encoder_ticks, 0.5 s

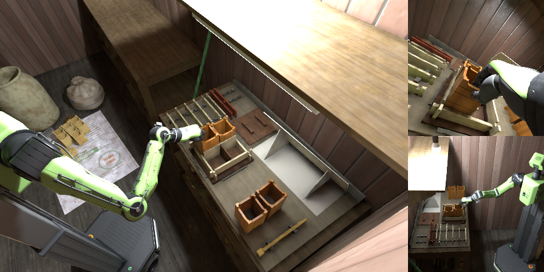R joints 7 35 111 -74 46, 541 -398 172, 27 -16 -95, 77 -55 31, 2, tips 15 38 123, 25 55 125, 8 57 126, -10 37 59. Torso joints 798. Base. Camera 28 -807 1054, 49 36 -80, 50 -86 -8
2128,2449,3315,1205,2571,2,15,38,123,25,55,125,8,57,126,-10,37,59,798,0,0,2048

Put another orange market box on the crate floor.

2109,2441,3284,1255,2576,0,19,67,109,21,40,119,5,42,118,-10,37,59,798,0,0,2048
